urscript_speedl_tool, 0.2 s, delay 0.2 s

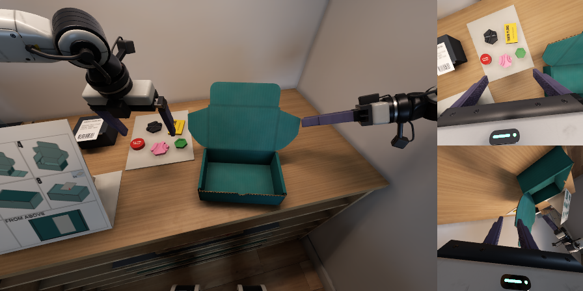R 268 333 390, -81 49 34, -56 -45 -69, 40. L -201 333 349, 0 97 26, 100 0 0, 128. Base. Head 0 49. Camera 497, 0 75 66, 100 0 0

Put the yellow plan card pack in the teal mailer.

speedl(in_tool([-0.024, 0.071, 0.155, -0.78, -0.01, -0.28]), a=5) # right
rq_move(159) # right
speedl(in_tool([0.183, 0.027, 0.155, -0.02, 0.00, 0.08]), a=5) # left
rq_move(77) # left
set_base([0.000, 0.000, 0.00])
set_head([0.00, 0.00])
